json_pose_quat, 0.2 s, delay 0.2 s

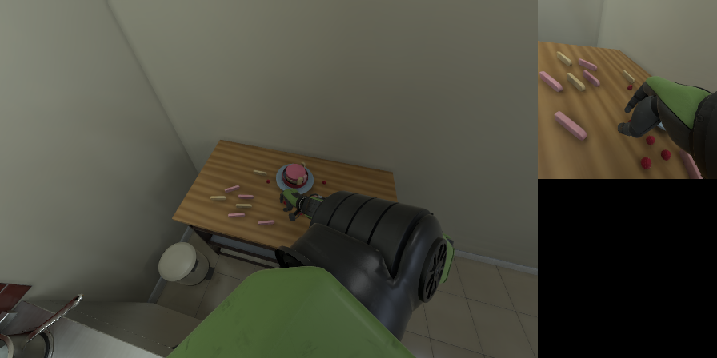R 332 -356 952, 21 15 -97, 90 -41 13, 13, tips 15 27 125, 15 67 125, 6 43 73, -10 40 65. Base. Camera 103 -51 1689, 42 -39 -82, -68 -73 0
{"arm": {"position": [0.332, -0.356, 0.952], "rotation": [0.007, -0.828, -0.544, -0.131], "gripper": 0.013, "thumb": [0.015, 0.027, 0.125], "index": [0.015, 0.067, 0.125], "middle": [0.006, 0.043, 0.073], "ring": [-0.010, 0.040, 0.065]}, "base": [0.000, 0.000, 0.000]}

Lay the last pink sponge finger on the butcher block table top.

{"arm": {"position": [0.346, -0.450, 0.990], "rotation": [-0.113, -0.753, -0.647, 0.036], "index": [0.015, 0.067, 0.126], "middle": [0.006, 0.043, 0.074], "ring": [-0.010, 0.040, 0.066]}}
